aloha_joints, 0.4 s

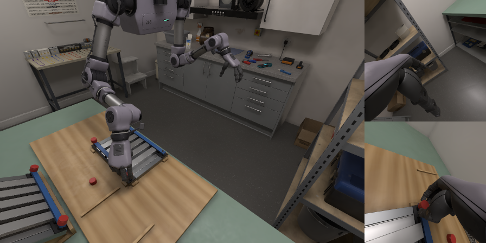R joints -5 28 89 3 -57 47, 444 -511 69, 0 1 -100, 78 -62 -1, 18, tips 14 30 124, 22 63 125, 5 64 125, -12 41 58, -27 38 53. L joints -5 -4 131 -3 -89 -2, 410 260 214, 0 0 -100, -100 0 0, 96, tips 15 12 123, 26 -105 124, 5 -106 125, -16 -106 122, -40 -102 103. Torso joints 655. Base. Camera 870 -701 634, -53 61 -60, 75 66 2
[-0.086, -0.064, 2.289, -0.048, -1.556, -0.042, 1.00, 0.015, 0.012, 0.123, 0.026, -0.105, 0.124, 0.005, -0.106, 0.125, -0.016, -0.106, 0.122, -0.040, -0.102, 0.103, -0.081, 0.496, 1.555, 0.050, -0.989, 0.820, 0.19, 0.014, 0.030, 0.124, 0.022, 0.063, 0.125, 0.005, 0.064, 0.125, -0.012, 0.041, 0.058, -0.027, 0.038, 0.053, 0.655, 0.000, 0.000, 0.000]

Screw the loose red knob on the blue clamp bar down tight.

[-0.087, -0.065, 2.289, -0.048, -1.555, -0.042, 1.00, 0.015, 0.012, 0.123, 0.026, -0.105, 0.124, 0.005, -0.106, 0.125, -0.016, -0.106, 0.122, -0.040, -0.102, 0.103, 0.177, 0.302, 1.306, -0.350, -1.466, 1.561, 0.04, 0.017, 0.041, 0.121, 0.021, 0.055, 0.123, 0.005, 0.057, 0.122, -0.011, 0.041, 0.057, -0.027, 0.039, 0.052, 0.655, 0.000, 0.000, 0.000]
